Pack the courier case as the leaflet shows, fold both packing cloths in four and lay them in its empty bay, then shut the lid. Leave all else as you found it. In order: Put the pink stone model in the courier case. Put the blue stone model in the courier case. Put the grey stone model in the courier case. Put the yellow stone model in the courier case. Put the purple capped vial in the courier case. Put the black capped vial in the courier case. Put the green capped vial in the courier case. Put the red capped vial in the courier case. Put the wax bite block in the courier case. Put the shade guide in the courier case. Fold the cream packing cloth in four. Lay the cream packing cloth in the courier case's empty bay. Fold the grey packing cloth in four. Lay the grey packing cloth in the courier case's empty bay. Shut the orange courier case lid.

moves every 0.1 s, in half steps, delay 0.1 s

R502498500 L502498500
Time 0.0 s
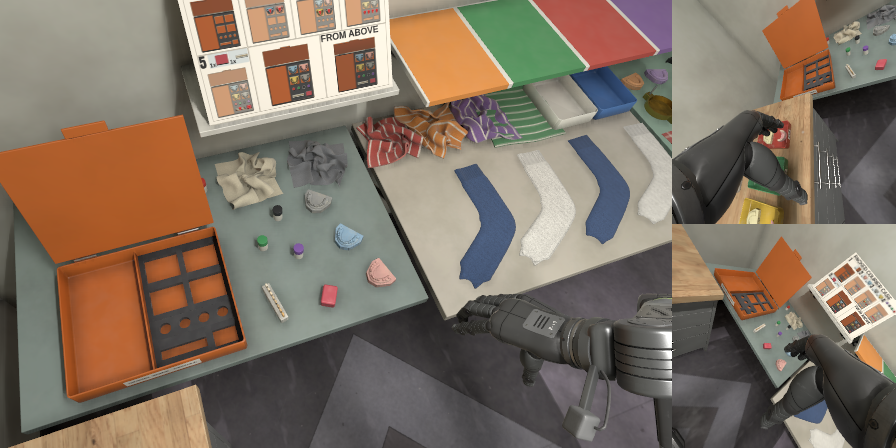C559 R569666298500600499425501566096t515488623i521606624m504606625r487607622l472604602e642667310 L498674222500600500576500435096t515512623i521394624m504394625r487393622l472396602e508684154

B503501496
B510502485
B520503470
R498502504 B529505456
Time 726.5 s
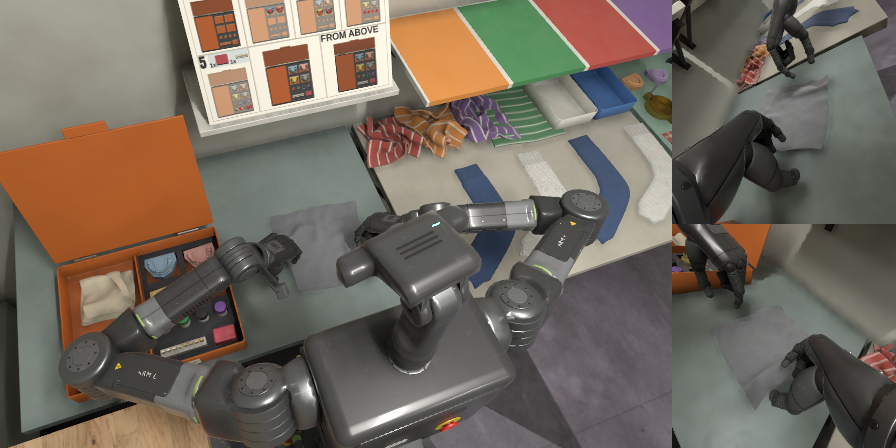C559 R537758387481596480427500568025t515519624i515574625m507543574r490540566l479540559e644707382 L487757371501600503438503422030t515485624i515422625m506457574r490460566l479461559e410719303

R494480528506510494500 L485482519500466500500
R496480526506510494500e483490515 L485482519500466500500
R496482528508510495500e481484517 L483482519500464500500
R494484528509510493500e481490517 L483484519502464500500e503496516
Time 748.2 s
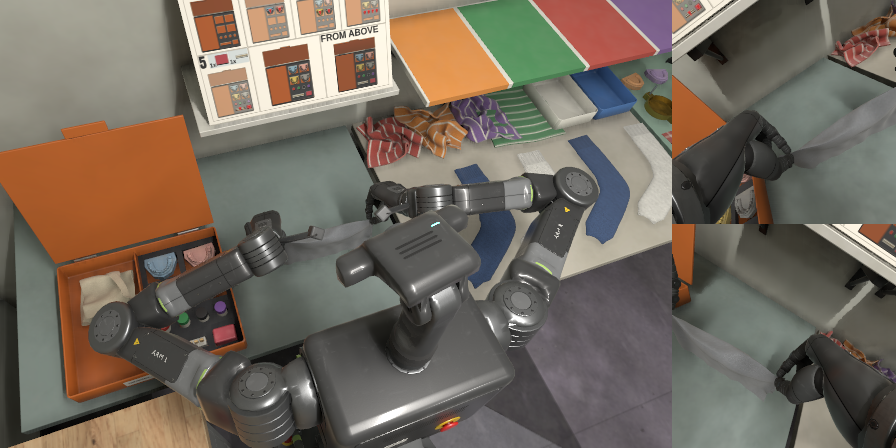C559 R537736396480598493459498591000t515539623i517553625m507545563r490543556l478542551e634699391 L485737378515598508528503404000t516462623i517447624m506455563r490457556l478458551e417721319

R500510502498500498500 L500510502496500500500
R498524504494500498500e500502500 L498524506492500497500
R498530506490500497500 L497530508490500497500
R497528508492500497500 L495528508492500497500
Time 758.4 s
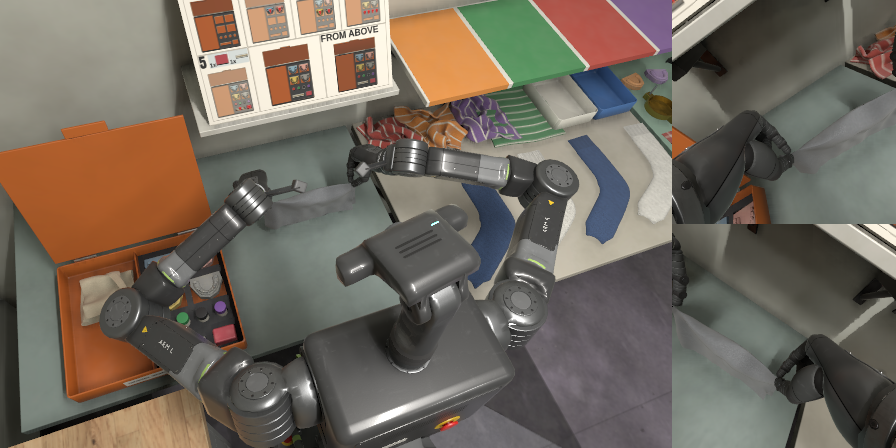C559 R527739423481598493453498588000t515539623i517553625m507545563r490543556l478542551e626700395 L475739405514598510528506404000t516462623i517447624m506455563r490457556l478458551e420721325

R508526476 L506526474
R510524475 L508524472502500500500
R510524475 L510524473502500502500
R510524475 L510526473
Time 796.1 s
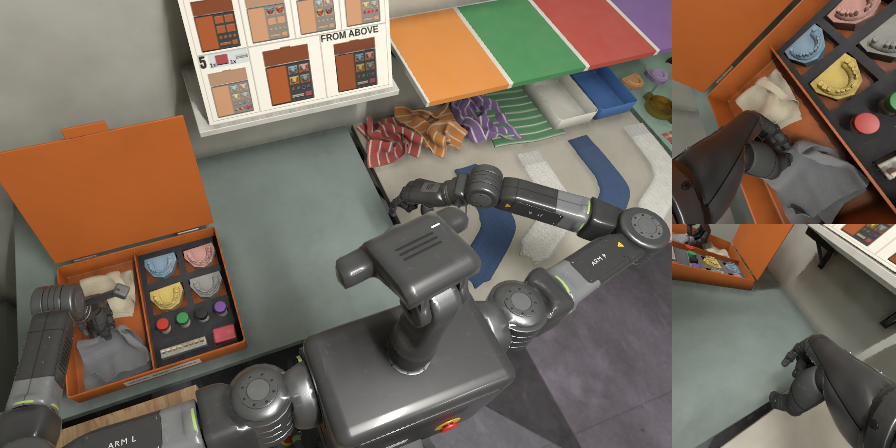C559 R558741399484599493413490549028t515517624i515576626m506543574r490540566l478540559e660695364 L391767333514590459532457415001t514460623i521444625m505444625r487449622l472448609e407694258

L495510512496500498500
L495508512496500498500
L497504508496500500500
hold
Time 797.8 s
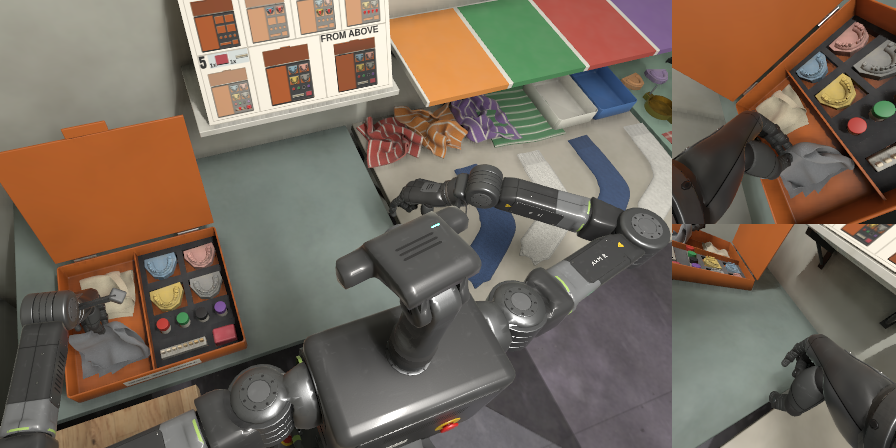C559 R558741399484599493413490549028t515517624i515576626m506543574r490540566l478540559e660695364 L393752332509596474534472410001t514460623i521444625m505444625r487449622l472448609e412691247

L511450491512500505500
L509448491512500503500
L509448491512500503500
L511446493512500505500
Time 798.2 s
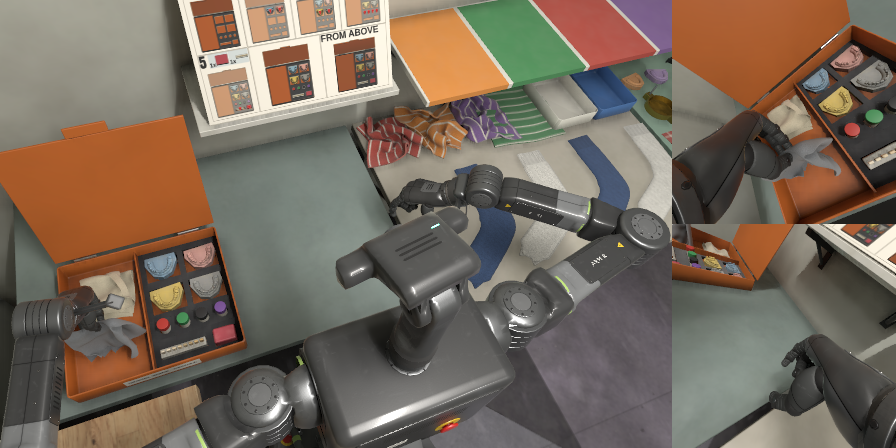C559 R558741399484599493413490549028t515517624i515576626m506543574r490540566l478540559e660695364 L395742330506598483534482408001t514460623i521444625m505444625r487449622l472448609e416690239

L516444497512504505500
L520442499512508503500
L524442504512512503500e509510487
L526442506512512503500e507512488
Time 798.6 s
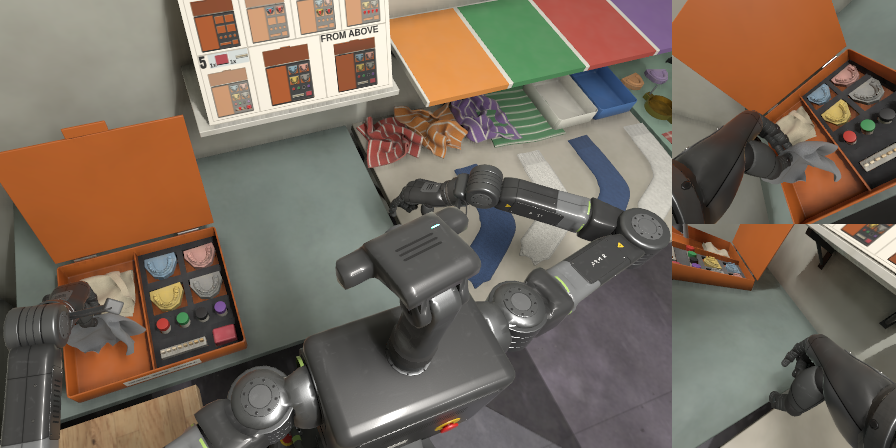C559 R558741399484599493413490549028t515517624i515576626m506543574r490540566l478540559e660695364 L398730329502600492532492406001t514459623i521444625m505444625r487449622l472448609e419690234

L528442506512514503500e504508494
L526446506512514503500e504504494
L518468505e502504496
L506488504e498504502
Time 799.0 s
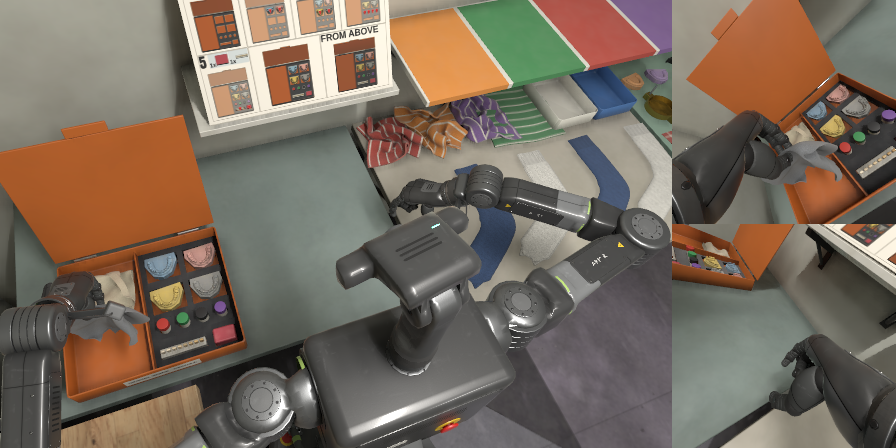C559 R558741399484599493413490549028t515517624i515576626m506543574r490540566l478540559e660695364 L403718330499600501523502403001t514459623i521444625m505444625r487449622l472448609e421692233

L500498504
hold
hold
hold
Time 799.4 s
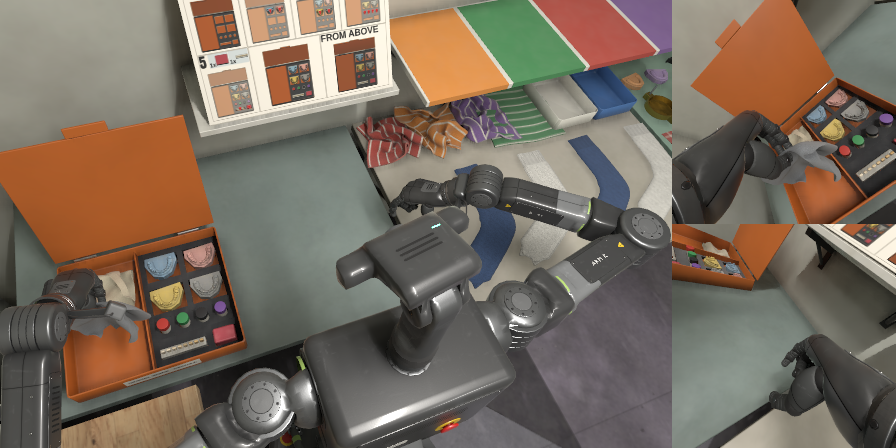C559 R558741399484599493413490549028t515517624i515576626m506543574r490540566l478540559e660695364 L404716330499600502522502402001t514459623i521444625m505444625r487449622l472448609e420693233

hold
hold
hold
hold
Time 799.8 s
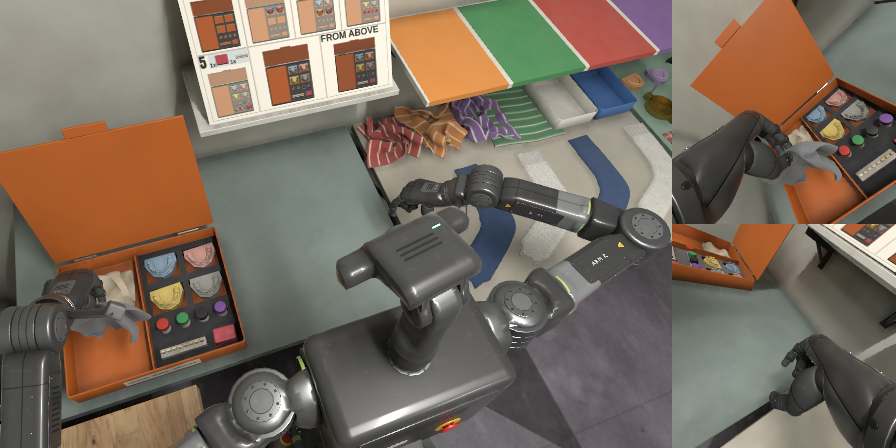C559 R558741399484599493413490549028t515517624i515576626m506543574r490540566l478540559e660695364 L404717330499600502522502402001t514459623i521444625m505444625r487449622l472448609e420693233

hold
hold
hold
hold
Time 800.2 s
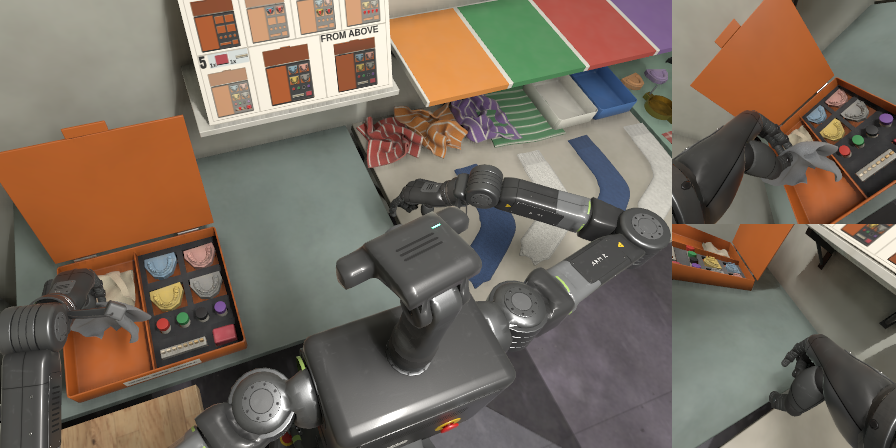C559 R558741399484599493413490549028t515517624i515576626m506543574r490540566l478540559e660695364 L404717330499600502522502402001t514459623i521444625m505444625r487449622l472448609e420693233

Le496518506
Le493530510
Le493530510
Re498504500 Le495530510
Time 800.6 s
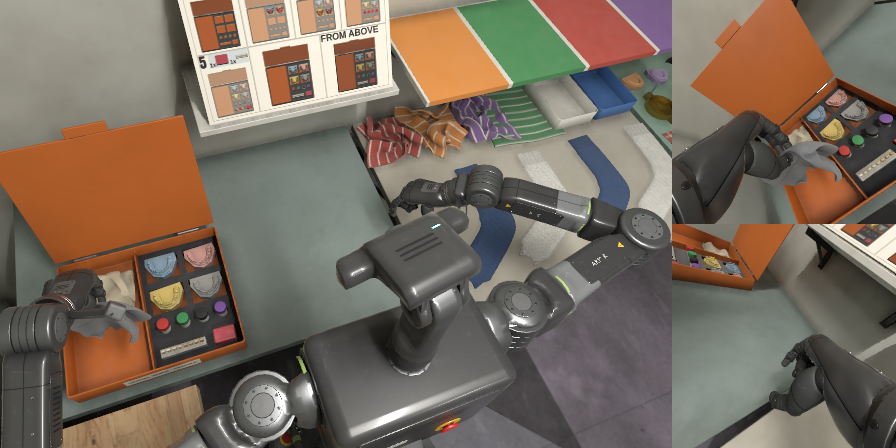C559 R558741399484599493413490549028t515517624i515576626m506543574r490540566l478540559e660695364 L404717330499600502522502402001t514459623i521444625m505444625r487449622l472448609e420696234

Le495530510
Le495528510
Le495534514
Le495538516
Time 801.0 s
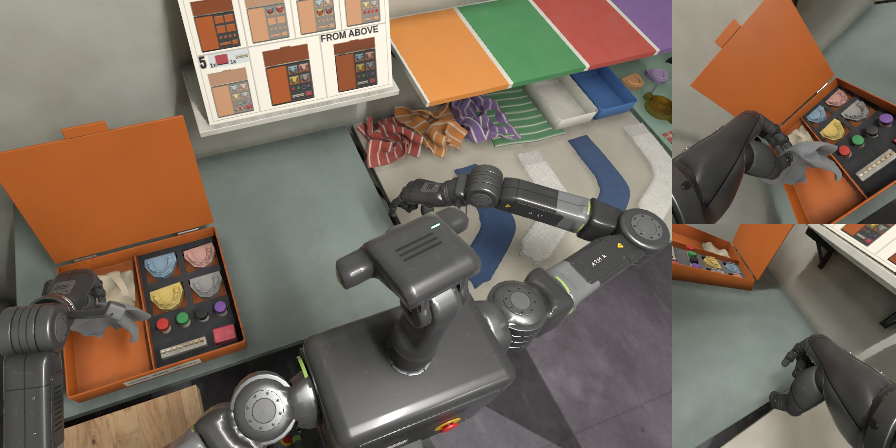C559 R558741399484599493413490549028t515517624i515576626m506543574r490540566l478540559e660695364 L404717330499600502522502402001t514459623i521444625m505444625r487449622l472448609e419699235

Le493542518
Le490554523
hold
hold
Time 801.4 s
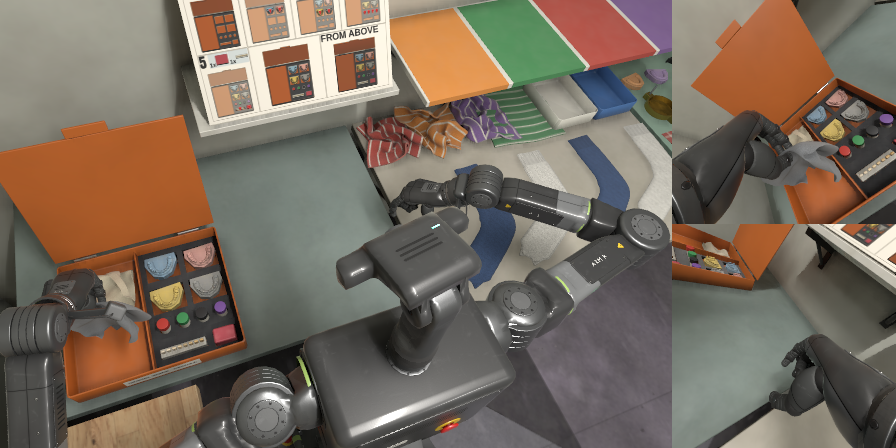C559 R558741399484599493413490549028t515517624i515576626m506543574r490540566l478540559e660695364 L404716330499600503522503402001t514459623i521444625m505444625r487449622l472448609e418705238

hold
hold
hold
hold
hold
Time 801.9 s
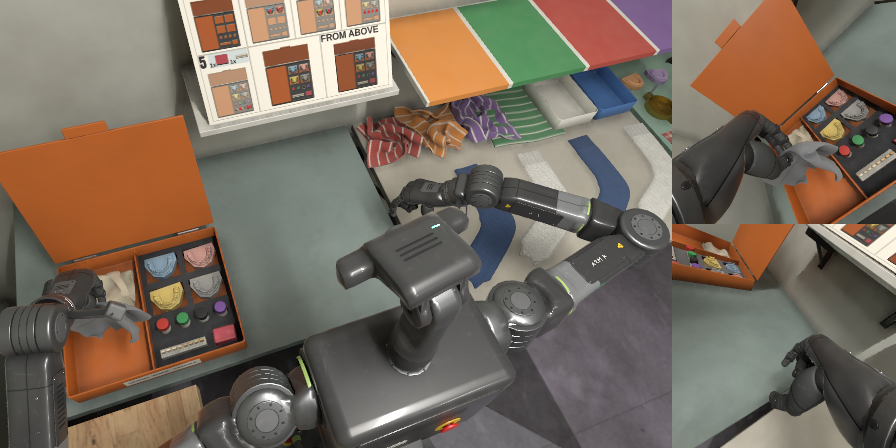C559 R558741399484599493413490549028t515517624i515576626m506543574r490540566l478540559e660695364 L404717330499600502522502402001t514459623i521444625m505444625r487449622l472448609e418706239

hold
hold
L527496518500510500500
L554494536500520500500
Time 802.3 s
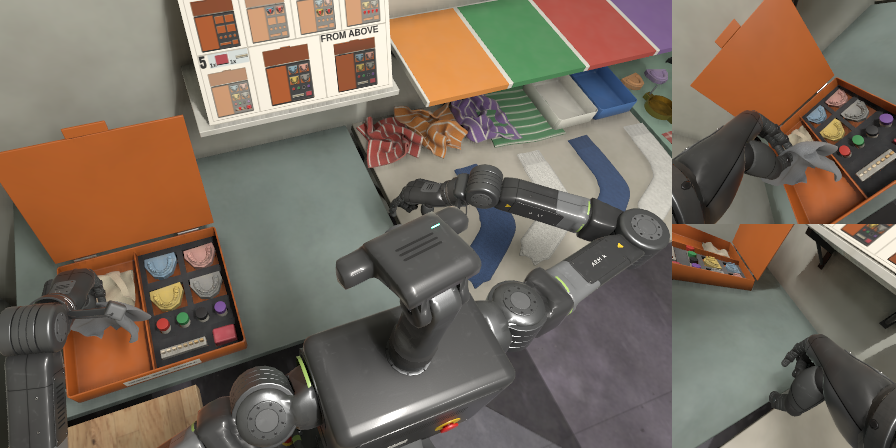C559 R558741399484599493413490549028t515517624i515576626m506543574r490540566l478540559e660695364 L404717330499600502522502402001t514459623i521444625m505444625r487449622l472448609e418706239

L565492542500524500500
L565490540500524500500
L565490540500524500500
L566492538500524500500
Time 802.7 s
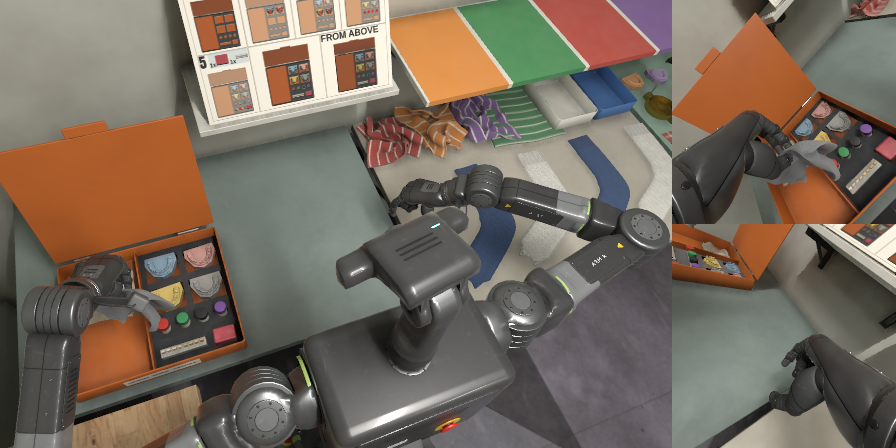C559 R558741399484599493413490549028t515517624i515576626m506543574r490540566l478540559e660695364 L416715338499600502506503400001t514459623i521444625m505444625r487449622l472448609e414702243

L565496540500526500500
L565498542500528500500
L565500544500530500500
L567502545500534498500
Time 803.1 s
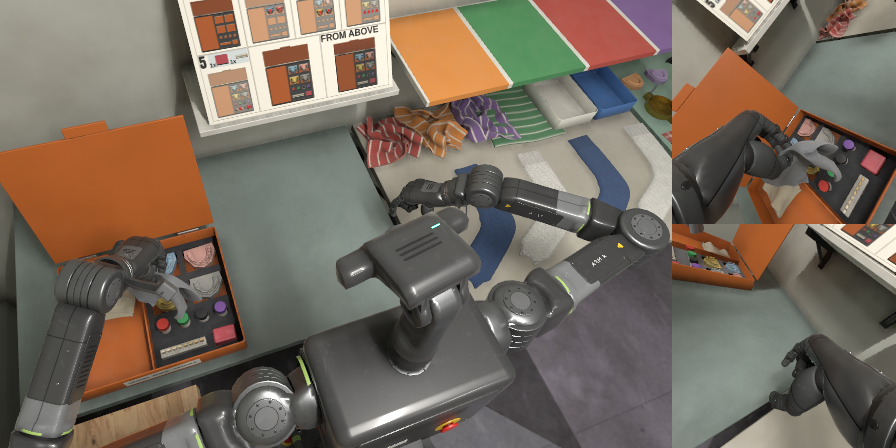C559 R558741399484599493413490549028t515517624i515576626m506543574r490540566l478540559e660695364 L430714346499600502487502401001t515459623i521444625m505444625r487449622l472448609e410696252

L565502544500534498500
L563502544502534500500
L561502546502534500500e490464563
L561502548500534500500e491460570
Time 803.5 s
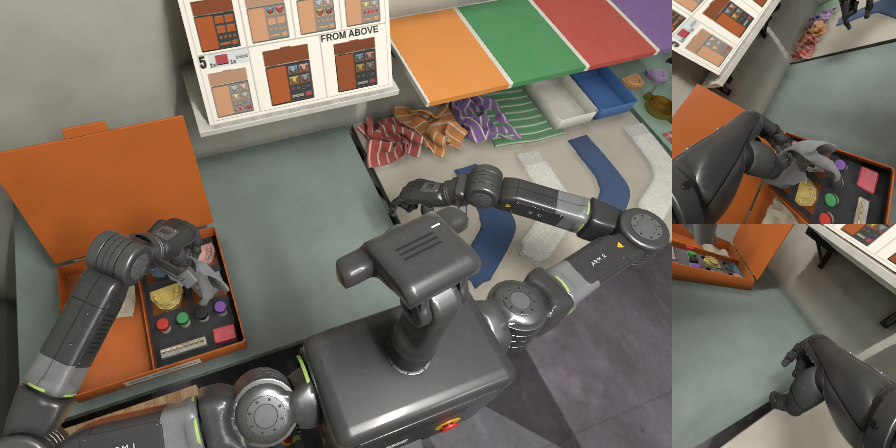C559 R558741399484599493413490549028t515517624i515576626m506543574r490540566l478540559e660695364 L444715356500600502463502407001t515459623i521444625m505444625r487449622l472448609e406689264

L559502546500534500500e495462572
L561506544500534500500
L561506542502534498500
L560510538502534498500
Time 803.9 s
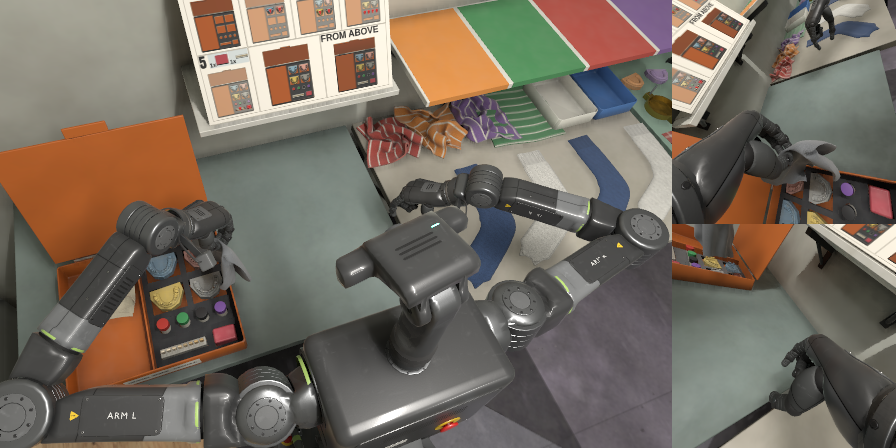C559 R558741400484599493413490549028t515517624i515576626m506543574r490540566l478540559e660696364 L457716366500600502440501420001t515459623i521444625m505444625r487449622l472448609e404681280

L556516536500532500500
L552518536500532500500
L550518533500532500500
L550518531500532498500e516494567
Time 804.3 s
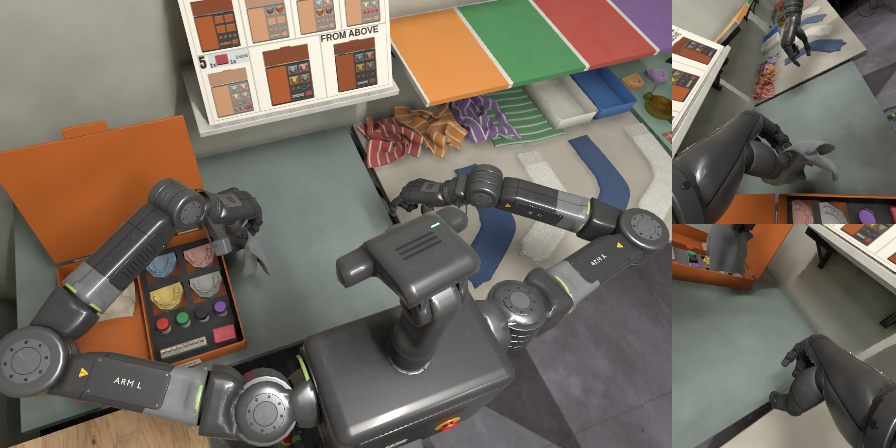C559 R558741400484599493413490549028t515517624i515576626m506543574r490540566l478540559e660695364 L469719374501600502423502437001t515459623i521444625m505444625r487449622l472448609e406678296

L550520531500532498500e519496569
L552520530502532500500e523502572
L554520530502532500500e525506572
L554522530500532500500
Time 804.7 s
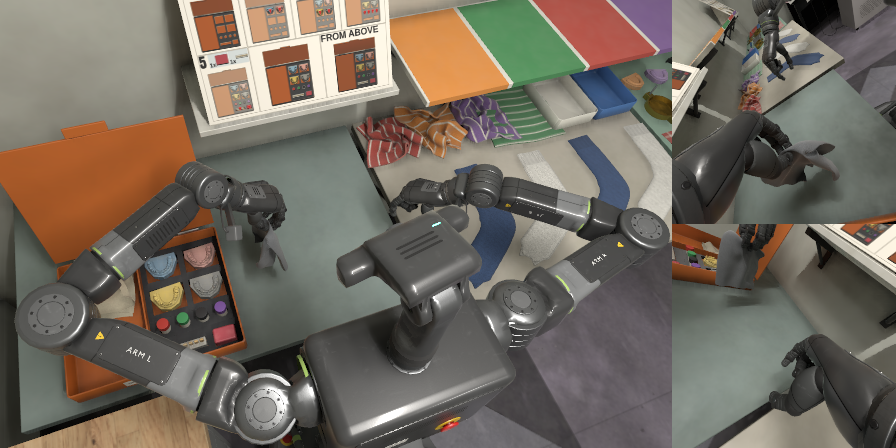C559 R558741400484599493413490549028t515517624i515576626m506543574r490540566l478540559e660695364 L480724381501600502410502457001t515459623i521444625m504444625r487449622l472448609e410677311

L554520530500532500500
L550518527502530500500
L531512516502518500500
L512502505
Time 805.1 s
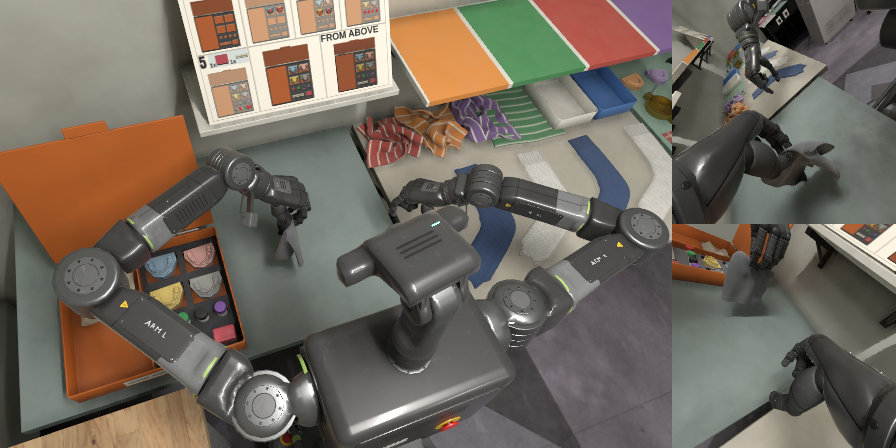C559 R558741400484599493413490549028t515517624i515576626m506543574r490540566l478540559e660695364 L491728387501600501402501479001t516459623i521444625m504444625r487449622l472448609e417680326

hold
hold
hold
hold
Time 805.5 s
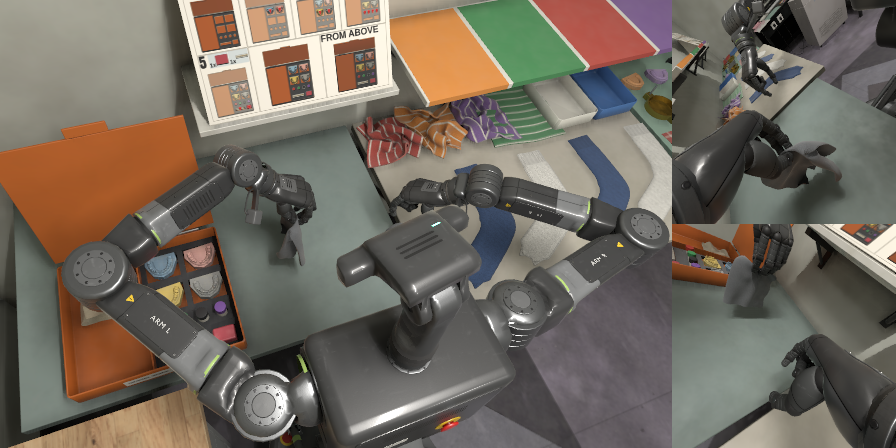C559 R558741400484599493413490549028t515517624i515576626m506543574r490540566l478540559e660695364 L493729388501600502402502482001t516459623i521444625m504444625r487449622l472448609e418680328

L498498496
L496498494
hold
hold
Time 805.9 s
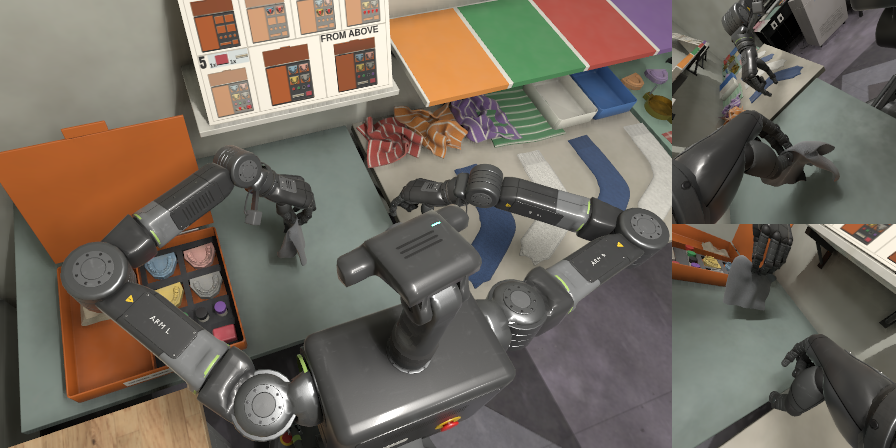C559 R558741400484599493413490549028t515517624i515576626m506543574r490540566l478540559e660695364 L493729388501600502402502482001t516459623i521444625m504444625r487449622l472448609e417680328

hold
hold
hold
hold
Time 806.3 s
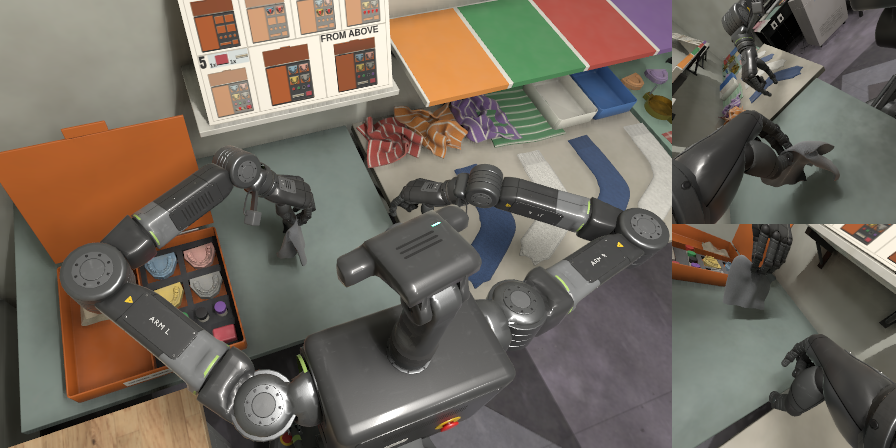C559 R558741400484599493413490549028t515517624i515576626m506543574r490540566l478540559e660695364 L492729388501600502402502482001t516459623i521444625m504444625r487449622l472448609e417680328

hold
hold
hold
hold
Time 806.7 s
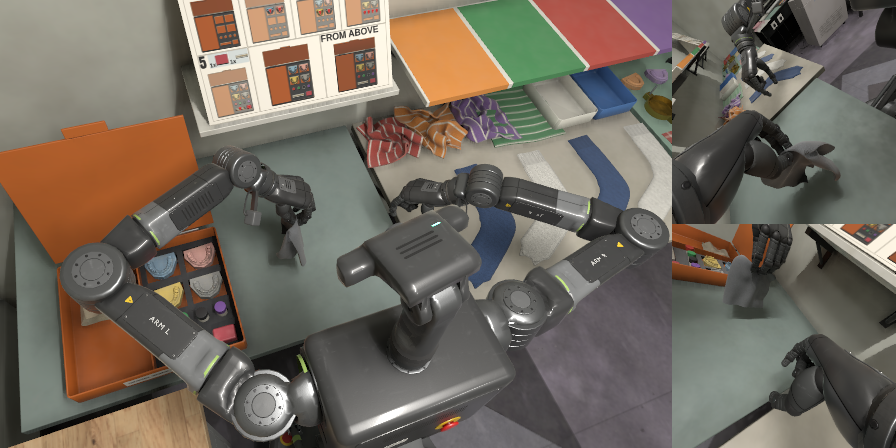C559 R558741400484599493413490549028t515517624i515576626m506543574r490540566l478540559e660695364 L492729388501600502402502482001t516459623i521444625m504444625r487449622l472448609e417680328

hold
hold
hold
hold
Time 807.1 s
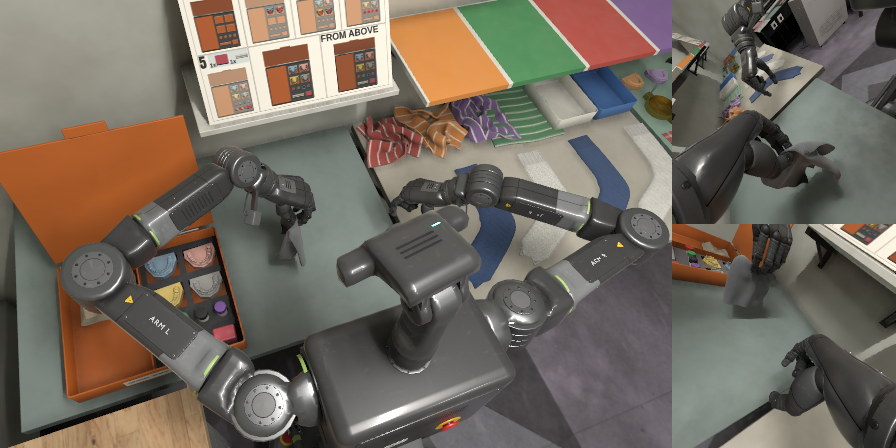C559 R558741400484599493413490549028t515517624i515576626m506543574r490540566l478540559e660695364 L492729388501600502402502482001t516459623i521444625m504444625r487449622l472448609e417680328

hold
hold
hold
hold
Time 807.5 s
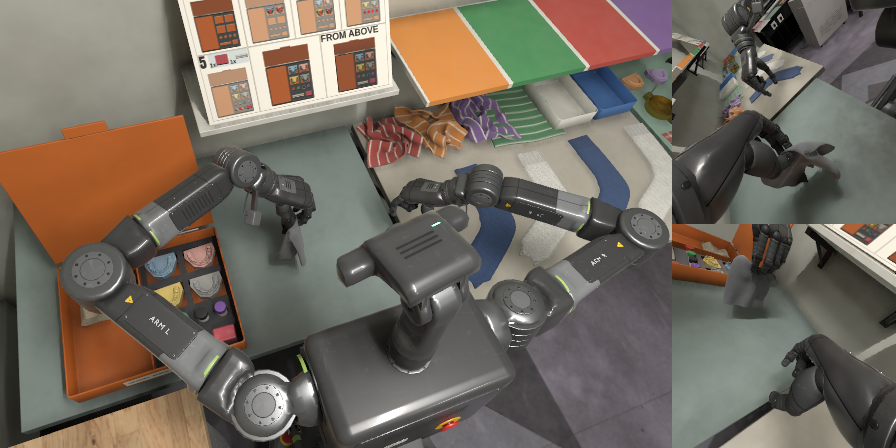C559 R558741400484599493413490549028t515517624i515576626m506543574r490540566l478540559e660695364 L492729388501600502402502482001t516459623i521444625m504444625r487449622l472448609e417680328

hold
hold
hold
hold
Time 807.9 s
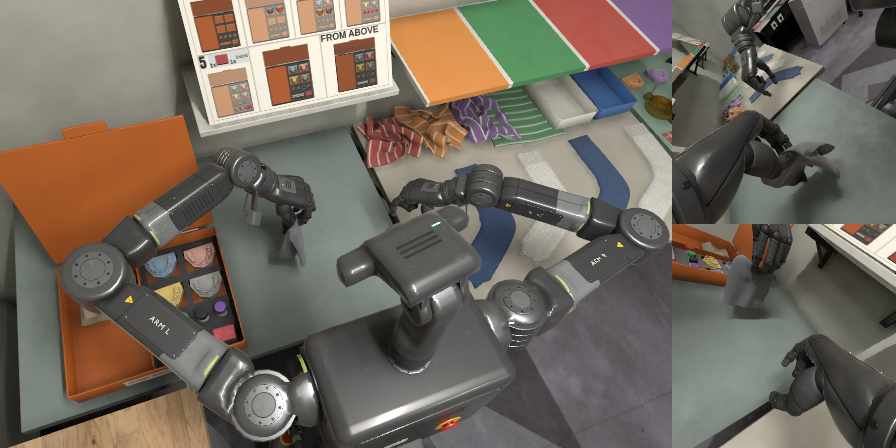C559 R558741400484599493413490549028t515517624i515576626m506543574r490540566l478540559e660695364 L492729388501600502402502482001t516459623i521444625m504444625r487449622l472448609e417680328

hold
L512504503500508500500
L525510510500516500500
L533512512498518502500e529502540
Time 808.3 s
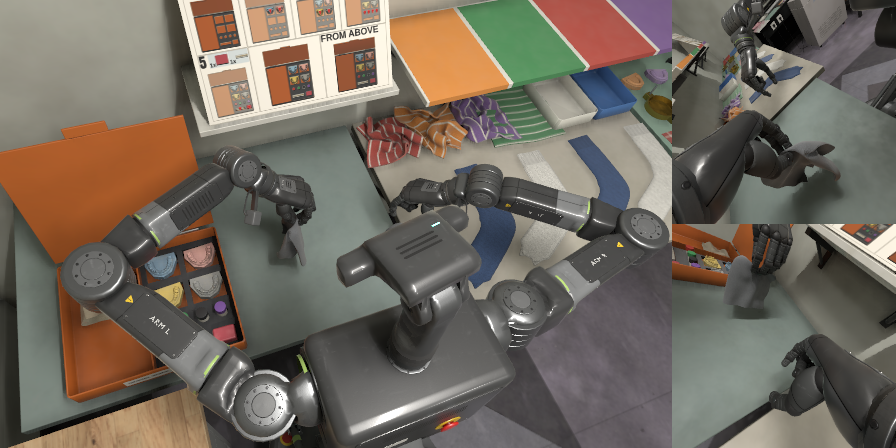C559 R558741400484599493413490549028t515517624i515576626m506543574r490540566l478540559e660695364 L493729388502600502401502484001t516459623i521444625m504444625r487449622l472448609e418681329

L533510512500516502500e530496536
L533508512502518502500
L531508510500518502500
L532508508500518502500
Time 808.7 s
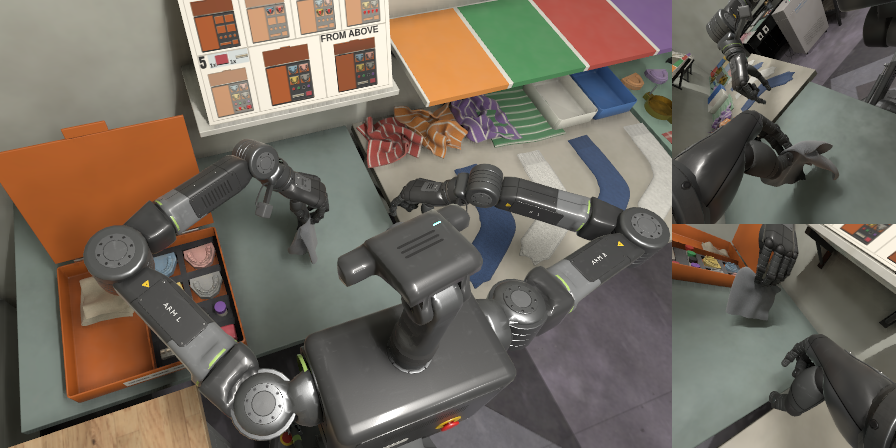C559 R558741400484599493413490549028t515517624i515576626m506543574r490540566l478540559e660695364 L500732391500600501400500497001t516459623i521444625m504444625r487449622l472448609e424681337

L530508508500516500500
L518504503500510500500
hold
hold
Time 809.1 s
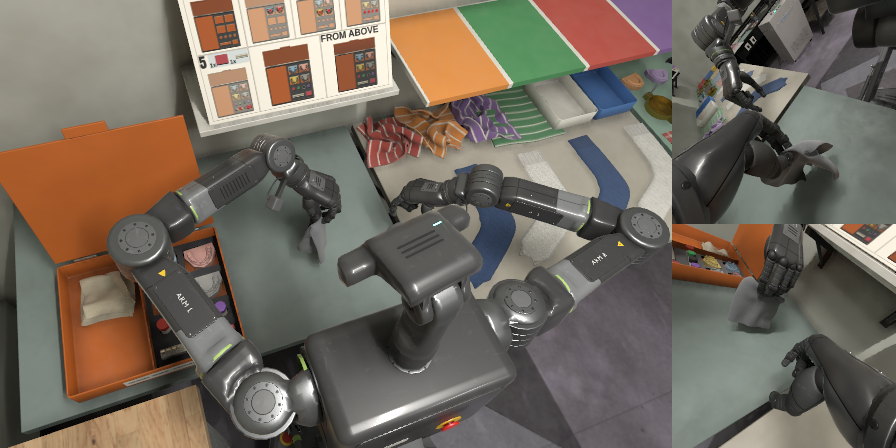C559 R559741400484599493413490549028t515517624i515576626m506543574r490540566l478540559e660695364 L506734393500600500400500508000t516459623i521444625m504444625r487449622l472448609e430683343

hold
hold
hold
hold
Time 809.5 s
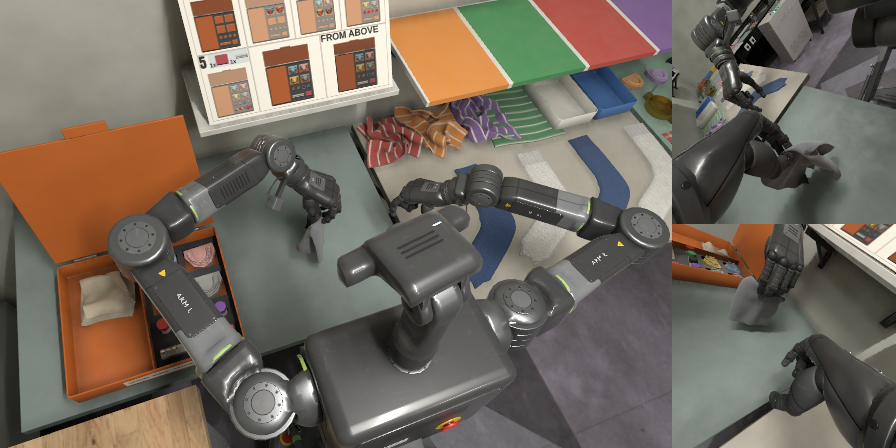C559 R558741400484599493413490549028t515517624i515576626m506543574r490540566l478540559e660695364 L506734393500600501400500508000t516459623i521444625m504444625r487449622l472448609e430683343

hold
hold
hold
hold
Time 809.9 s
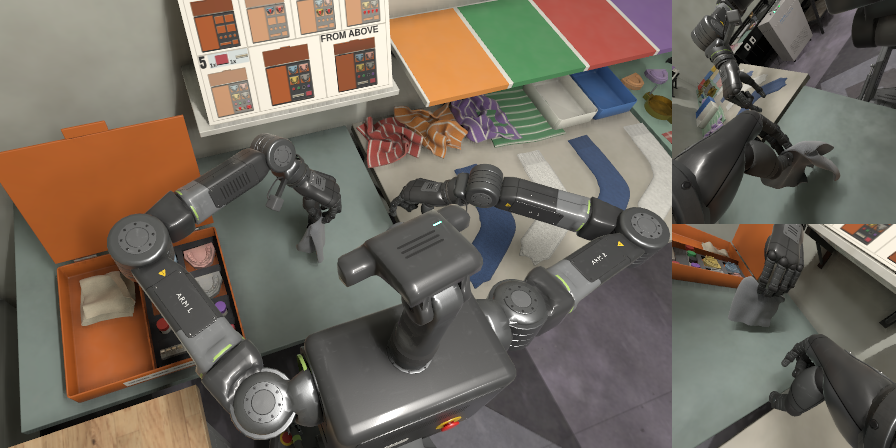C559 R558741400484599493413490549028t515517624i515576626m506543574r490540566l478540559e660695364 L506734393500600501400499508000t516459623i521444625m504444625r487449622l472448609e430683343

hold
hold
hold
hold
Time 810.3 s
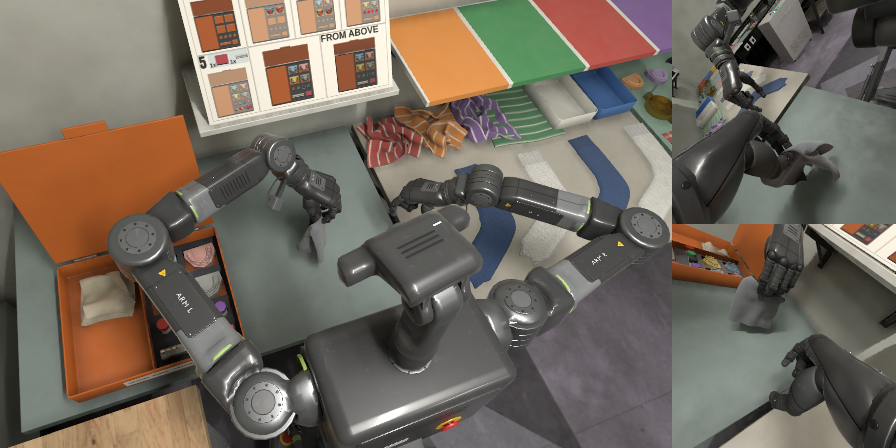C559 R558741400484599493413490549028t515517624i515576626m506543574r490540566l478540559e660695364 L506734393500600501400499508000t516459623i521444625m504444625r487449622l472448609e430683343

hold
hold
hold
hold
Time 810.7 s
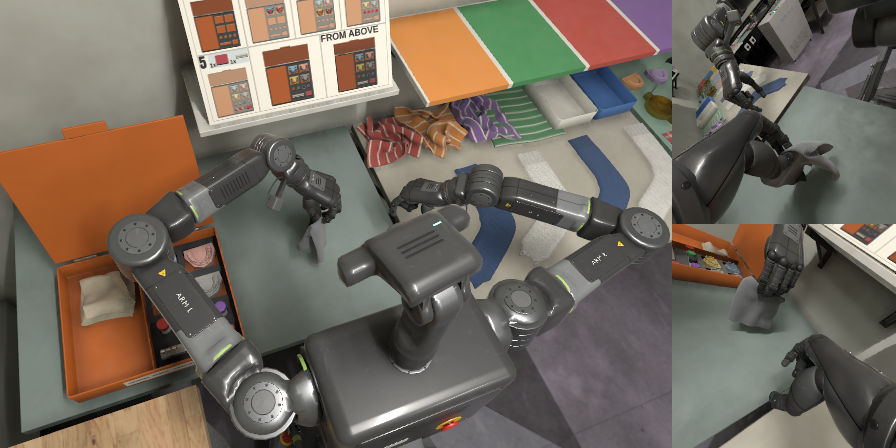C559 R558741400484599493413490549028t515517624i515576626m506543574r490540566l478540559e660695364 L506734393500600501400500508000t516459623i521444625m504444625r487449622l472448609e430683343

hold
hold
hold
hold
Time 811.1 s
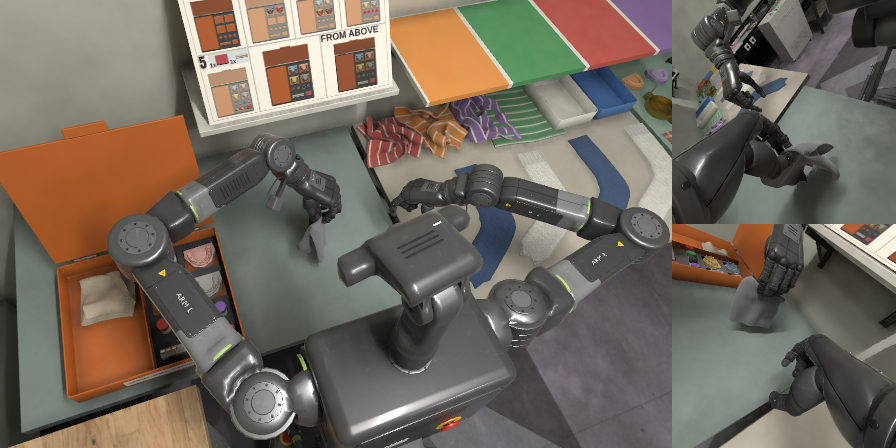C559 R558741400484599493413490549028t515517624i515576626m506543574r490540566l478540559e660695364 L506734393500600501400500508000t516459623i521444625m504444625r487449622l472448609e430683343

hold
hold
hold
hold
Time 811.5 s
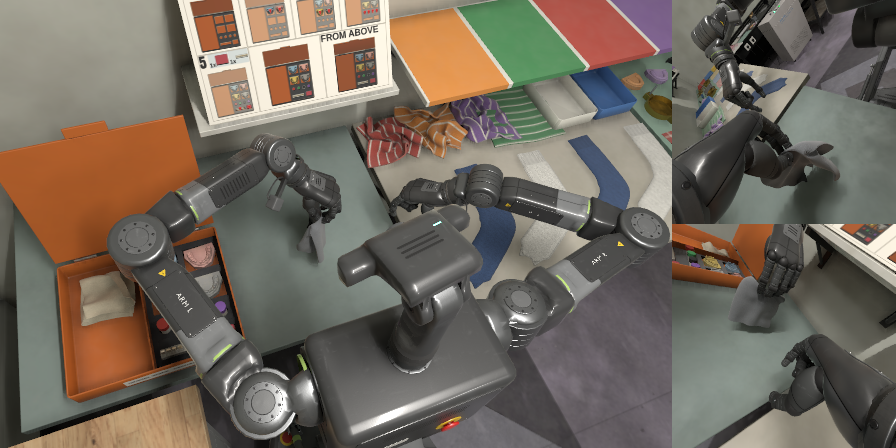C559 R558741400484599493413490549028t515517624i515576626m506543574r490540566l478540559e660695364 L506734393500600501400500508000t516459623i521444625m504444625r487449622l472448609e430683343

hold
hold
hold
hold
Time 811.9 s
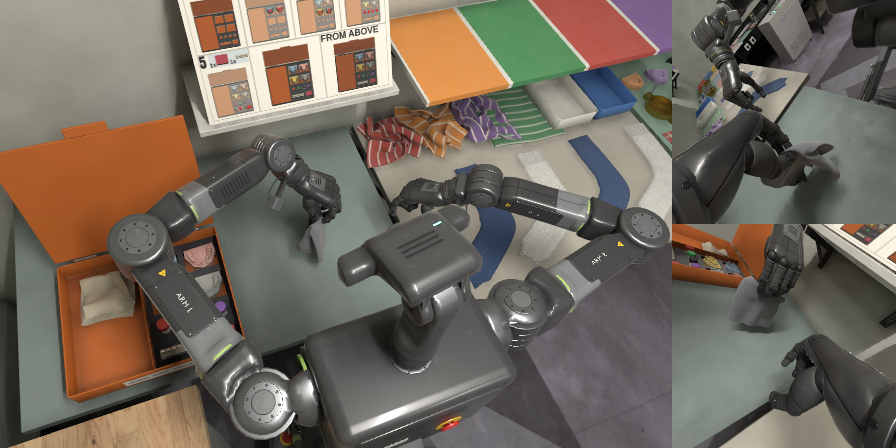C559 R558741400484599493413490549028t515517624i515576626m506543574r490540566l478540559e660695364 L506734393500600501400500508000t516459623i521444625m504444625r487449622l472448609e430683343

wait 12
L498508498
L498516498
L496522498
L496520498
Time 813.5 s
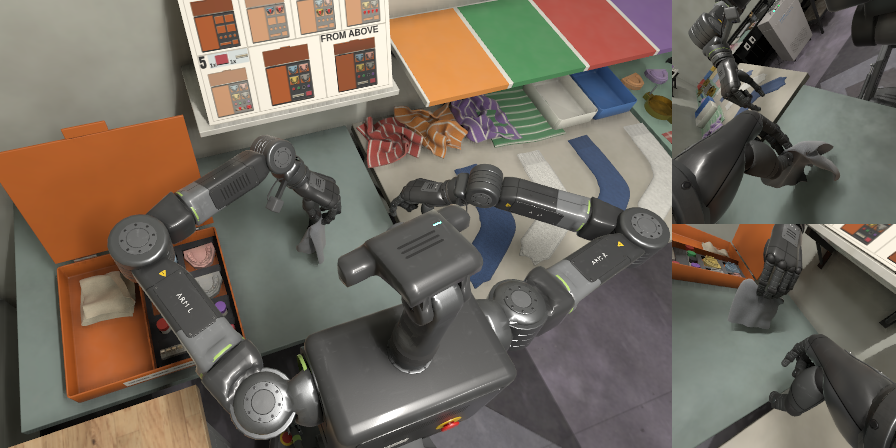C559 R558741400484599493413490549028t515517624i515576626m506543574r490540566l478540559e660695364 L506736393499600501400499508000t516459623i521444625m504444625r487449622l472448609e430684343

L494520500
L492516499
L492516499
L492514497
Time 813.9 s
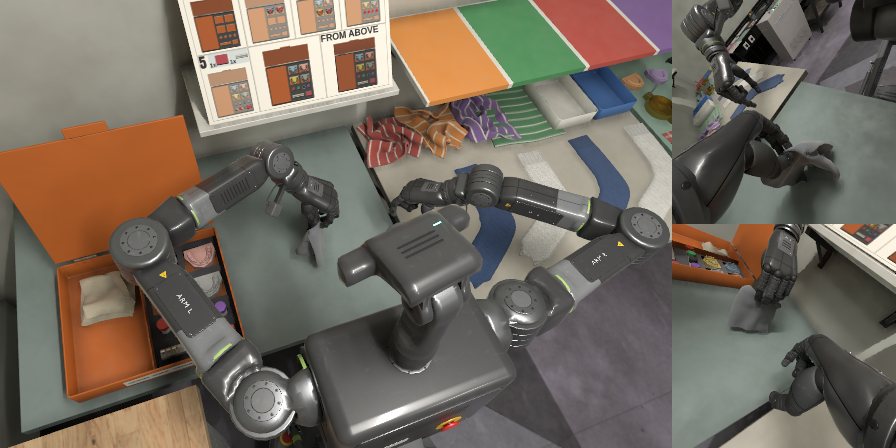C559 R558741400484599493413490549028t515517624i515576626m506543574r490540566l478540559e660695364 L505740394500600501400500508000t516459623i521444625m504444625r487449622l472448609e429687343

L492514497e496502498
L492516497e496502498
L496516498
L498518498
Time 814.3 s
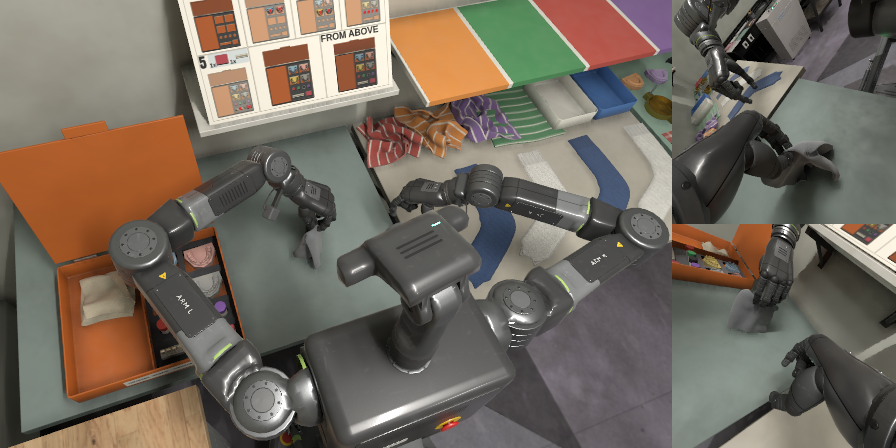C559 R558741400484599493413490549028t515517624i515576626m506543574r490540566l478540559e660696364 L504744394500600501400500508000t516459623i521444625m504444625r487449622l472448609e429688343

L500520498
L500522496
L498522496
L498520496
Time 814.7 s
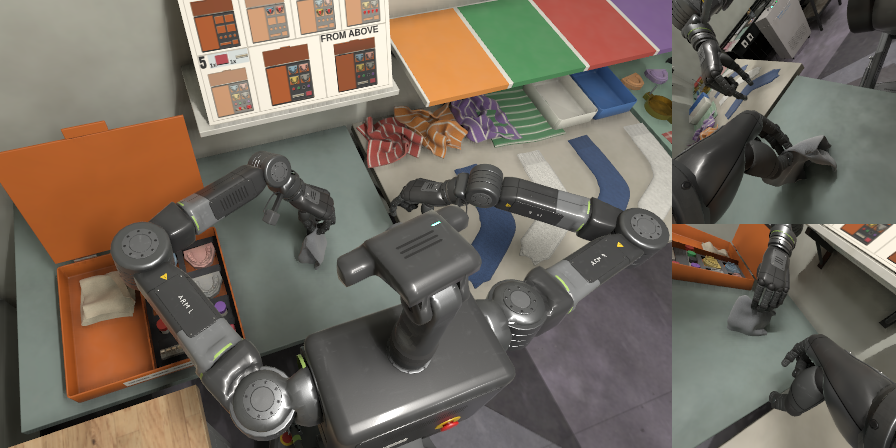C559 R558741400484599493413490549028t515517624i515576626m506543574r490540566l478540559e660695364 L504748394500600501400500508000t516459623i521444625m504444625r487449622l472448609e429691343

L498512498
hold
hold
hold
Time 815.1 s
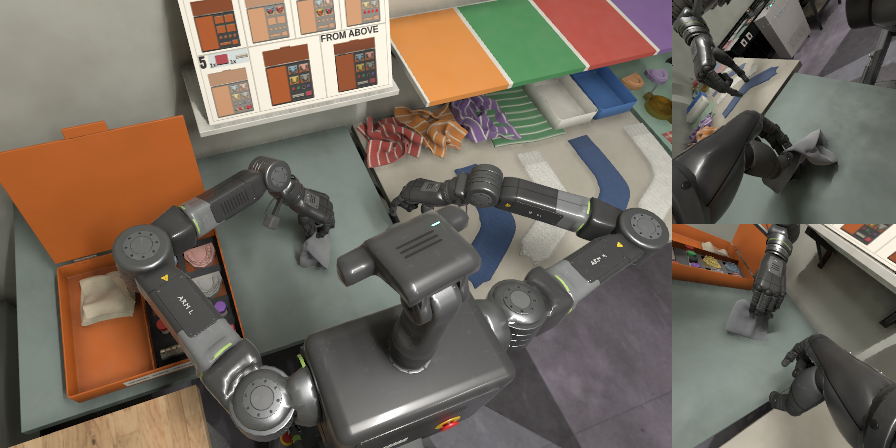C559 R558741400484599493413490549028t515517624i515576626m506543574r490540566l478540559e660695364 L504752394500600501400499508000t516459623i521444625m504444625r487449622l472448609e429693343

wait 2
L506496498
L514496501
L518498501
L516498499
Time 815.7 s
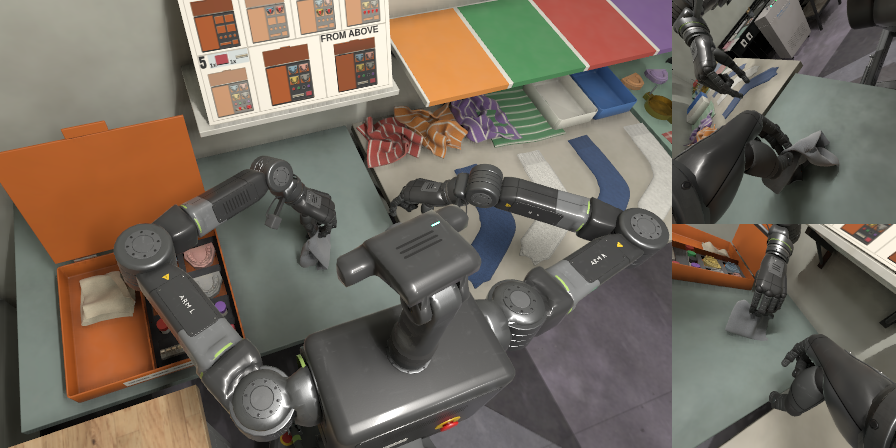C559 R558741400484599493413490549028t515517624i515576626m506543574r490540566l478540559e660695364 L505751394500600501400500508000t516459623i521444625m504444625r487449622l472448609e430693344

L516498497e511492509
L516496497
L518496499
L518496499
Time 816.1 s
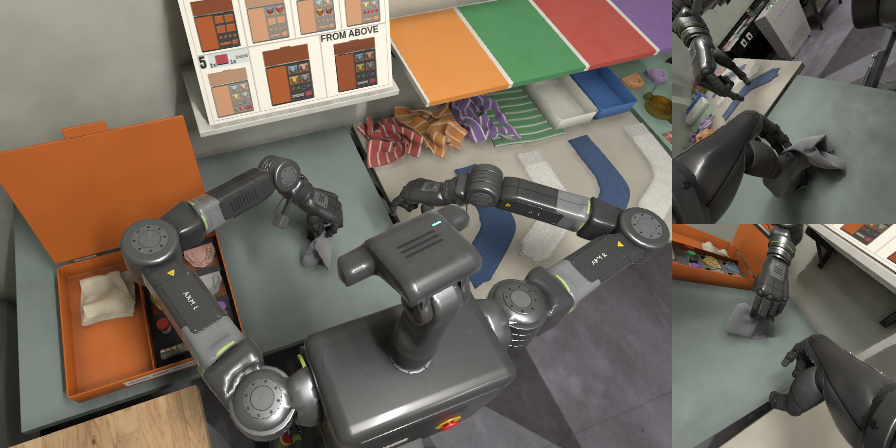C559 R558741400484599493413490549028t515517624i515576626m506543574r490540566l478540559e660695364 L509751394499600501400499508000t516459623i521444625m504444625r487449622l472448609e432691346

L516496501
L516496501
L516498499
L514498499
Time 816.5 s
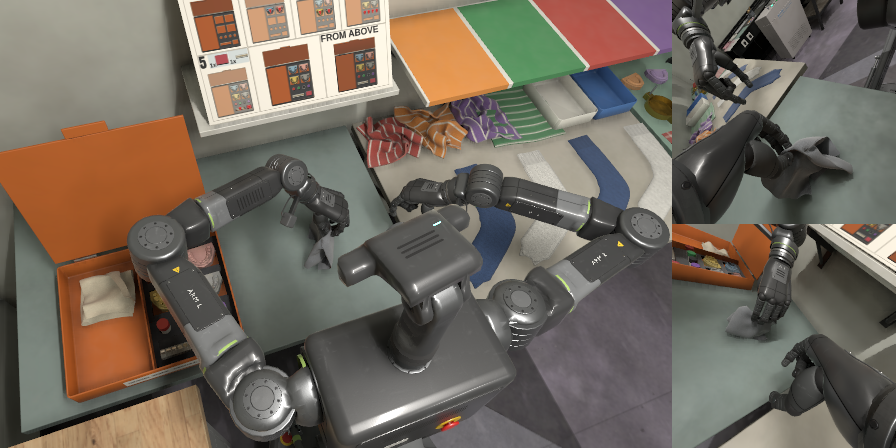C559 R558741400484599493413490549028t515517624i515576626m506543574r490540566l478540559e660695364 L513751395500600501400499508000t516459623i521444625m504444625r487449622l472448609e434691347

L508498499
hold
hold
hold
